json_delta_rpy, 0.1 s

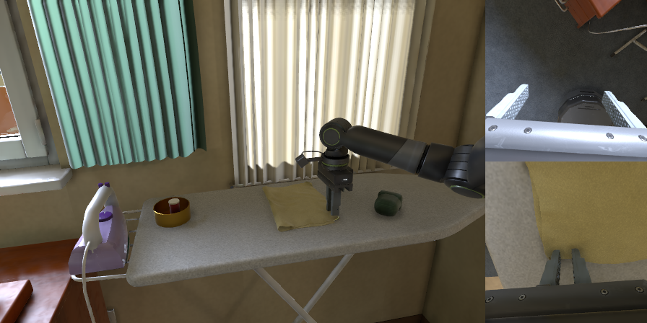R 448 -517 902, -2 2 -100, 71 -71 -3, 16. L 641 234 896, 0 0 -100, 0 -100 0, 110. Camera 193 231 1342, 55 -75 -36, -82 -57 -5

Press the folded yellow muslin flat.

{"right": {"position": {"x": 0.4, "y": -0.1, "z": -1.7}}}
